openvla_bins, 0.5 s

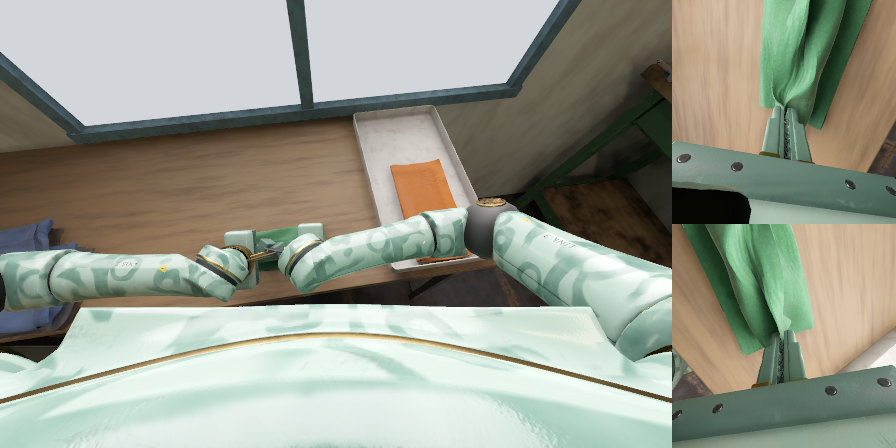R -53 49 598, -5 -6 100, -5 -100 -6, 3. L -186 63 589, -1 -6 100, 5 100 6, 3. Base. Head 0 64. Camera 1403, 0 -44 -90

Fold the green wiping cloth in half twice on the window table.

129 141 141 144 128 128 0 129 140 142 142 128 128 0 128 128 128 128 128
